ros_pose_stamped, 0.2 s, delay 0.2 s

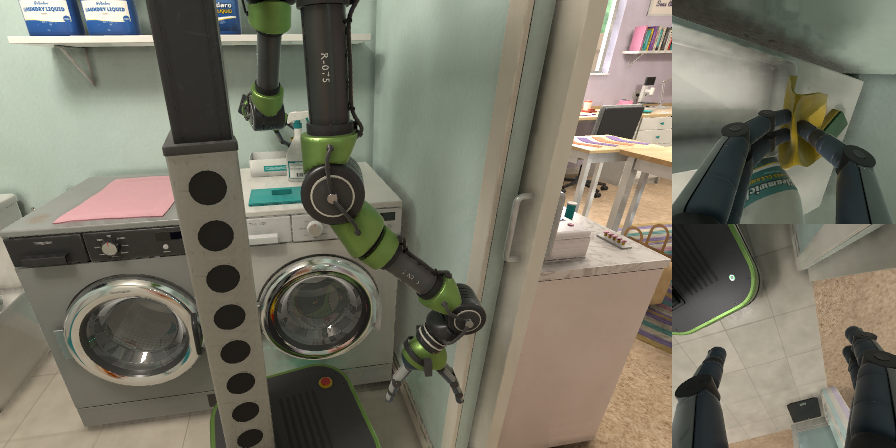R 253 -286 621, 7 -3 -100, 94 -34 8, 126, tips 0 -75 146, 12 74 147, -12 74 147. L 223 763 969, 46 7 -88, 89 -7 46, 3, tips 0 21 144, 12 0 145, -12 2 145. Base. Camera -101 -761 1282, 29 87 -41, 95 -33 -2
right_pose: {position: {x: 0.2534, y: -0.2859, z: 0.6210}, orientation: {x: 0.819, y: 0.573, z: 0.021, w: 0.032}}
right_gripper: {position: 0.1261}
right_thumb: {thumb_x: 0.0000, thumb_y: -0.0749, thumb_z: 0.1456}
right_index: {index_x: 0.0115, index_y: 0.0737, index_z: 0.1467}
right_middle: {middle_x: -0.0115, middle_y: 0.0737, middle_z: 0.1467}
left_pose: {position: {x: 0.2234, y: 0.7630, z: 0.9694}, orientation: {x: 0.702, y: 0.670, z: 0.199, w: 0.138}}
left_gripper: {position: 0.0027}
left_thumb: {thumb_x: 0.0000, thumb_y: 0.0210, thumb_z: 0.1437}
left_index: {index_x: 0.0115, index_y: 0.0003, index_z: 0.1450}
left_middle: {middle_x: -0.0115, middle_y: 0.0021, middle_z: 0.1449}
base: {forward: 0.0000, left: 0.0000, turn_left: 0.000}

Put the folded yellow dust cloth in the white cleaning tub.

right_pose: {position: {x: 0.2533, y: -0.2859, z: 0.6209}, orientation: {x: 0.819, y: 0.573, z: 0.021, w: 0.032}}
right_index: {index_x: 0.0115, index_y: 0.0736, index_z: 0.1468}
right_middle: {middle_x: -0.0115, middle_y: 0.0736, middle_z: 0.1468}
left_pose: {position: {x: 0.2037, y: 0.7650, z: 0.9459}, orientation: {x: 0.700, y: 0.654, z: 0.227, w: 0.176}}
left_gripper: {position: 0.0000}
left_thumb: {thumb_x: 0.0000, thumb_y: 0.0167, thumb_z: 0.1425}
left_index: {index_x: 0.0115, index_y: 0.0024, index_z: 0.1438}
left_middle: {middle_x: -0.0115, middle_y: 0.0046, middle_z: 0.1437}
base: {forward: 0.0002, left: -0.0001, turn_left: 0.000}
